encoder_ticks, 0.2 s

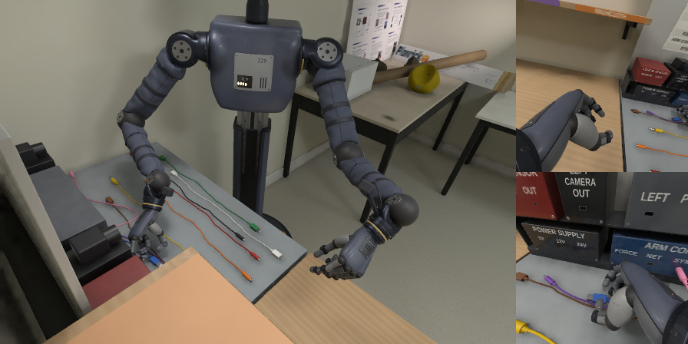R joints 7 41 -38 100 -7 -49 112, 531 -252 27, 40 40 -82, 72 -70 0, 14, tips 17 27 106, 17 68 108, 6 43 74, -10 40 66, -21 39 59. L joints 40 16 1 64 63 -81 -6, 646 190 203, -21 -67 -71, -96 29 0, 17, tips 15 -24 125, 15 -69 125, 6 -43 74, -10 -40 66, -21 -39 60. Torso joints 761. Base. Camera 1110 37 786, -81 0 -59, -4 100 6
2125,2514,1617,3187,1973,1492,3317,14,17,27,106,17,68,108,6,43,74,-10,40,66,-21,39,59,2501,2230,2057,2780,2760,1123,1980,17,15,-24,125,15,-69,125,6,-43,74,-10,-40,66,-21,-39,60,761,0,0,2048

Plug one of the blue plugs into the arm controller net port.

2132,2524,1608,3178,1993,1513,3300,14,17,27,106,17,67,108,6,43,74,-10,40,66,-21,39,59,2501,2230,2057,2779,2760,1123,1980,17,15,-24,125,15,-69,125,6,-43,75,-10,-40,65,-21,-39,60,761,0,0,2048
